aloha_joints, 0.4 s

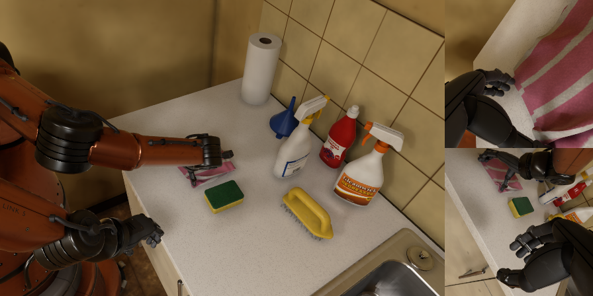R joints -15 38 -11 118 -110 -19 56, 449 -30 142, 0 0 -100, 47 88 0, 27, tips 13 19 105, 18 59 105, 3 59 105, -11 59 102. L joints -31 95 -76 81 39 71 112, 453 269 17, -2 -1 -100, 77 -64 -1, 81, tips 13 10 102, 18 -96 99, 3 -96 100, -11 -97 98. Torso joints 255. Camera 631 -305 768, -9 68 -73, 97 22 8
[-0.548, 1.661, -1.327, 1.416, 0.674, 1.237, 1.949, 1.00, 0.013, 0.010, 0.102, 0.018, -0.096, 0.099, 0.003, -0.096, 0.100, -0.011, -0.097, 0.098, -0.255, 0.657, -0.184, 2.053, -1.914, -0.323, 0.974, 0.33, 0.013, 0.019, 0.105, 0.018, 0.059, 0.105, 0.003, 0.059, 0.105, -0.011, 0.059, 0.102, 0.255]

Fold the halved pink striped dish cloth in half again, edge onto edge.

[-0.572, 1.627, -1.344, 1.444, 0.651, 1.254, 1.934, 1.00, 0.013, 0.022, 0.097, 0.018, -0.101, 0.097, 0.003, -0.101, 0.098, -0.011, -0.102, 0.095, -0.256, 0.657, -0.185, 2.052, -1.915, -0.323, 0.974, 0.34, 0.012, 0.019, 0.104, 0.018, 0.060, 0.105, 0.003, 0.059, 0.105, -0.011, 0.059, 0.102, 0.255]
